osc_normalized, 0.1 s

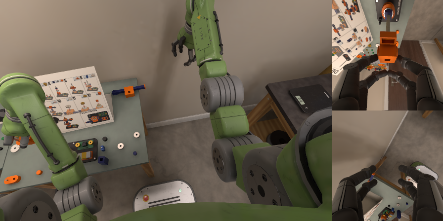R 653 -201 260, 14 9 -99, -84 -52 -16, 49, tips 19 -33 146, 18 32 147, -18 33 147, -18 -34 147. L 380 431 277, 0 61 -79, -100 -1 0, 38, tips 18 26 147, 18 -28 147, -18 -7 141, -18 7 141. Base. Camera 99 -12 785, 48 -9 -87, -19 -98 0

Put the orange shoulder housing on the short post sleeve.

[0.000, 0.000, 0.000, 0.000, 0.000, 0.000, 0.21, 0.000, 0.000, 0.000, 0.000, 0.000, 0.000, 0.000, 0.000, 0.000, 0.000, 0.000, 0.000, 0.006, 0.003, -0.042, 0.000, 0.000, 0.000, 0.64, 0.000, 0.000, 0.000, 0.000, 0.000, 0.000, 0.000, 0.000, 0.000, 0.000, 0.000, 0.000, 0.000, 0.000, 0.000]
